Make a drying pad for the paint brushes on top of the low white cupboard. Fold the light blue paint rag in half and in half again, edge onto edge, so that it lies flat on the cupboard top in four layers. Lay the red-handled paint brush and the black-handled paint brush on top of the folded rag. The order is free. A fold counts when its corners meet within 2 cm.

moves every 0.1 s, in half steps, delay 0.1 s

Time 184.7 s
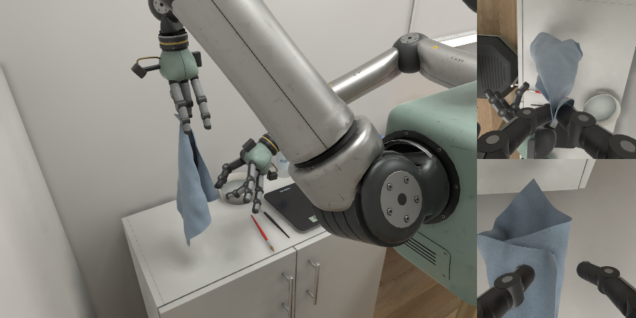C529 R484624435427551455553500415035t500472645i523602629m500525647r477602629e609554477 L465572436500600500452500588000t500509645i523423645m500493647r477422645e487498362

R478506487t500506500m500494500e472508488
R486504489t500506500m500494500e482506491
R494500494t500506500m500494500
R499498497t500506500m500494500
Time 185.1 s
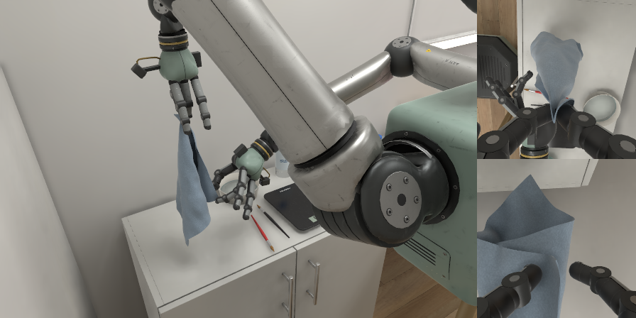C529 R480625433426551455553500415022t500479645i523602629m500518647r477602629e603555475 L465572436500600500452500588000t500509645i523423645m500493647r477422645e487498362

Rt500506500m500494500
Rt500506500m500494500
Rt500506500m500494500
Rt500506500m500494500
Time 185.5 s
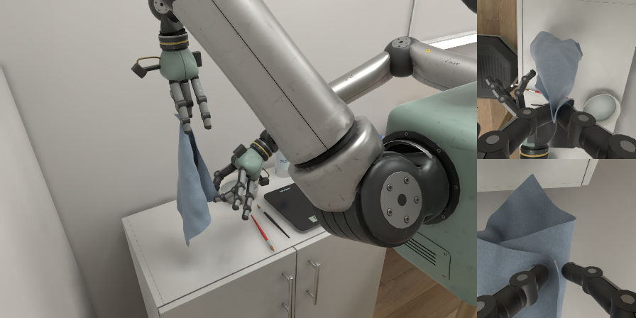C529 R479625433426551455552501415008t500485645i523602629m500511647r477602629e603556475 L465572436500600500452500588000t500509645i523423645m500493647r477422645e487498362

Rt500506500m500494500
Rt500506500
Rt500506500m500494500
Rt500507499m500493499
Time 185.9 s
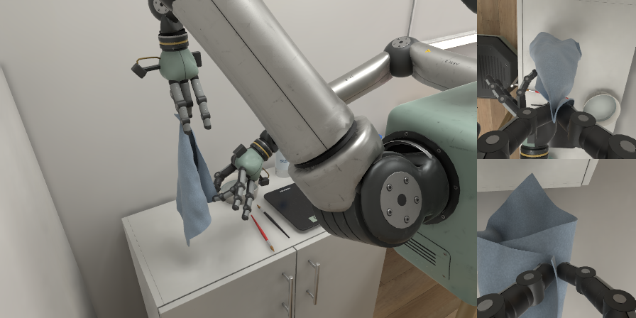C529 R479625433426551455552501415000t500490646i523602629m500508648r477602629e603556475 L465572436500600500452500588000t500509645i523423645m500493647r477422645e487498362

Rt500506499m500495499
Rt500510495i500498502m500485493r500498502
Rt500517492i500496504m500476487r500496504
Rt500522488i500494505m500469481r500494505
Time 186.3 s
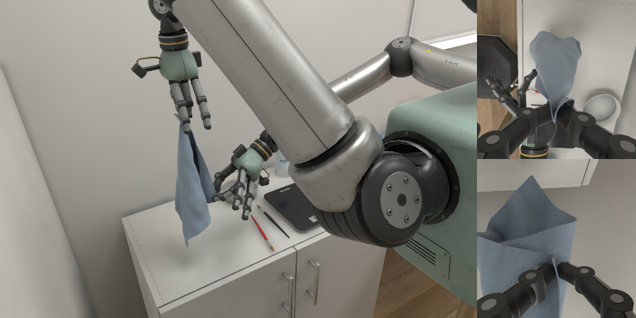C529 R479625433426551455552501415000t500491647i523602630m500507649r477602630e603556475 L465572436500600500452500588000t500509645i523423645m500493647r477422645e487498362

Ri500494505r500494505
Ri500494505r500494505
Ri500494505r500494505
Rt500521489i500493505r500493505
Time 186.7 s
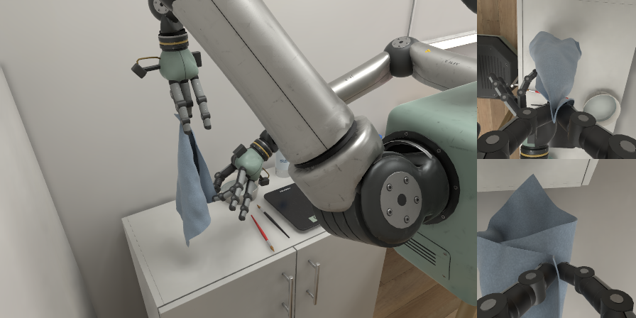C529 R479625433426551455552501415000t500491646i523596635m500507648r477596635e603556475 L465572436500600500452500588000t500509645i523423645m500493647r477422645e487498362

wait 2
Ri500496502r500496502
Ri500496503r500496503
Ri500495503r500495503
hold
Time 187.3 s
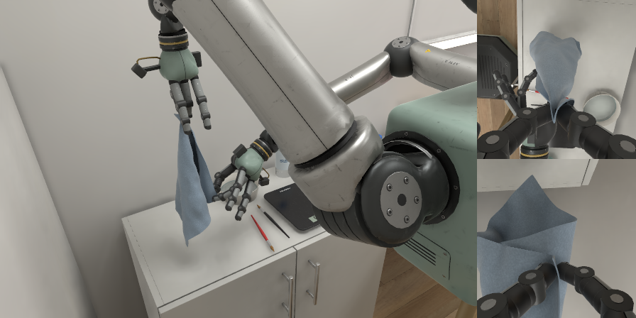C529 R479625433426551455552501415000t500491646i523587641m500507648r477587641e603556475 L465572436500600500452500588000t500509645i523423645m500493647r477422645e487498362

Ri500501499r500501499
Ri500500499r500500499
Ri500499500r500499500
Ri500497502r500497502
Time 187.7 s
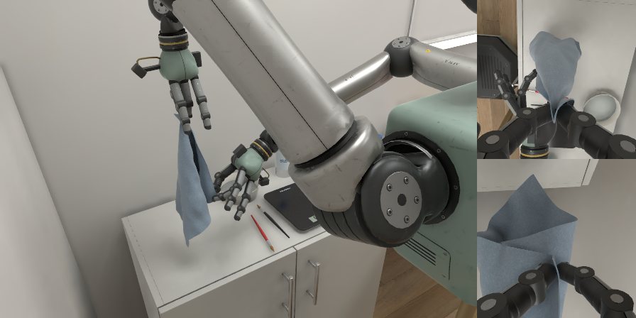C529 R479625433426551455552501415000t500491646i523584642m500507648r477584642e603556475 L465572436500600500452500588000t500509645i523423645m500493647r477422645e487498362

Ri500495502r500495502
Ri500496502r500496502
Ri500498501r500498501
Ri500498501r500498501
hold
Ri500499500r500499500
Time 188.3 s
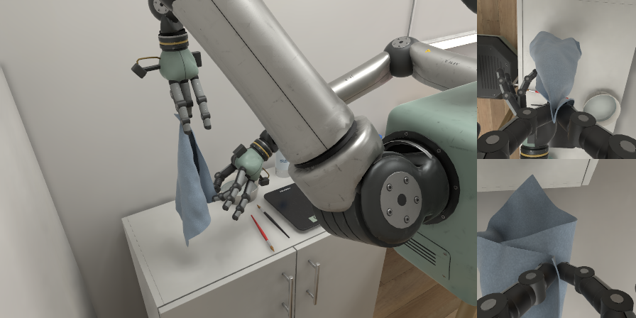C529 R479625433426551455552501415000t500491646i523579645m500507648r477579645e603556475 L465572436500600500452500588000t500509645i523423645m500493647r477422645e487498362

Ri500499500r500499500
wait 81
R507494504501502498500 L497498498
R510488511502502497500 L489498496501500503500
R511484516504502493500 L481498493e489508503
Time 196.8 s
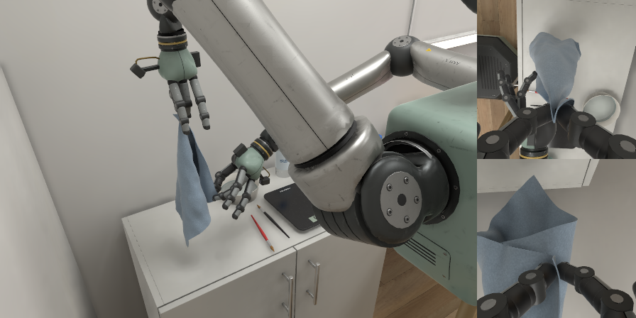C529 R480625434426551456552501414000t500491646i523578645m500507648r477577645e603555475 L464572436500600500452500588000t500509645i523423645m500493647r477422645e487498363

R512480519507500492500 L476498490502500504500e483512501
R513478522508502491500 L469500489e484514500
R515476525506502490500 L465502488502500504500e486514503
R514474527507502488500 L466504491e485514505
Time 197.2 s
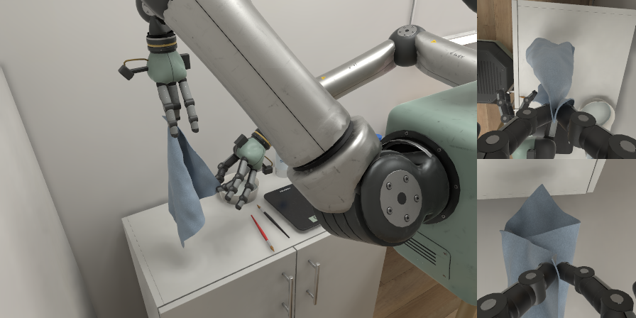C529 R482621438429558459551501414000t500491646i523578645m500507648r477577645e604549475 L458572434498600502452498588000t500509645i523423645m500493647r477422645e484500361

R512472531509502489500 L466506494502500504500e486514508
R509470531508502491500 L466510498502500504500e485516510
R505470534509502489500 L464514502501500505500e486518512
R504470535507502488500 L466516503501500505500e485518514
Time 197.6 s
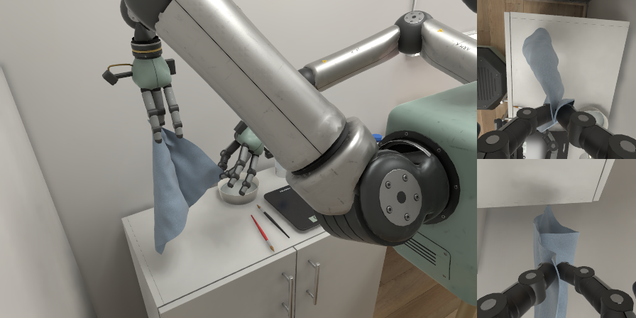C529 R484615445434566464550502413000t500491646i523578645m500507648r477577645e605541473 L449574434495600503452495588000t500509645i523423645m500493647r477422645e480503361

R505470534507502488500 L464516502502500504500
R503470534509502489500 L465520504
R497468536509502489500 L467524508501500503500
R494468536508502491500 L469530512501500503500
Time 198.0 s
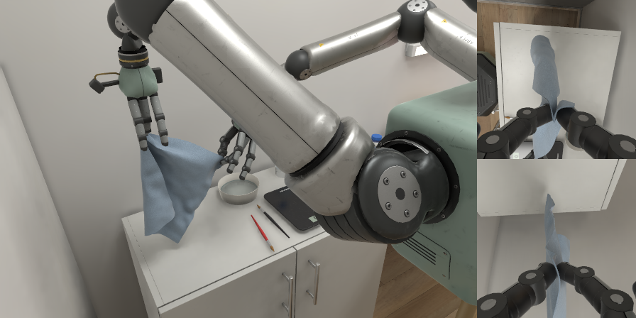C529 R484609453439573469549503413000t500491646i523578645m500507648r477577645e604534469 L441579435494600504453493588000t500509645i523423645m500493647r477422645e477507363

R494468536508502491500 L470530515
R494470536509502489500 L468530514
R494470536509504489500 L469532512
R488470535507504488500 L472536516
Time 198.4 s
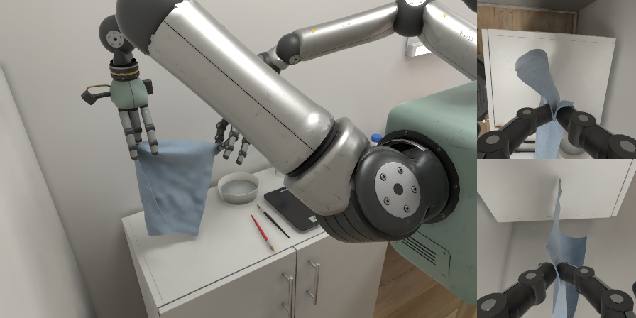C529 R482603462445580475548505412000t500491646i523578645m500507648r477577645e600529465 L433586438493600504453493588000t500509645i523423645m500493647r477422645e475511368

R483468536509502489500 L476540521
R482470534508502491500 L479538523
R484472530508502491500 L480536521
R486476527507502492500 L484530518
